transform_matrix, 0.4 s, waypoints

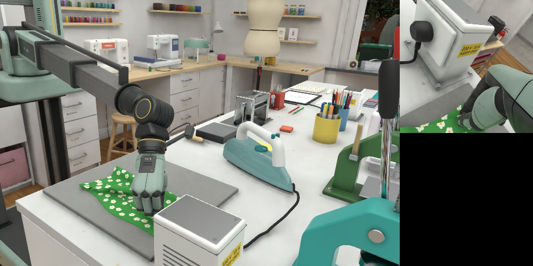R 965 -211 39, 9 5 -99, 49 -87 0, 0, tips 14 39 125, 16 52 126, 6 45 63, -10 43 56. Camera 1362 -622 450, -55 76 -35, 80 59 3
matrix: 0.866 0.492 0.087 0.965 0.490 -0.870 0.053 -0.211 0.102 -0.004 -0.995 0.039; gripper: 0.000; thumb: 0.014 0.039 0.125; index: 0.016 0.052 0.126; middle: 0.006 0.045 0.063; ring: -0.010 0.043 0.056

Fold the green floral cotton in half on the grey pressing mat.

matrix: 0.826 0.558 0.083 0.968 0.555 -0.830 0.059 -0.226 0.102 -0.002 -0.995 0.035; thumb: 0.015 0.052 0.121; index: 0.018 0.042 0.122; ring: -0.010 0.042 0.056
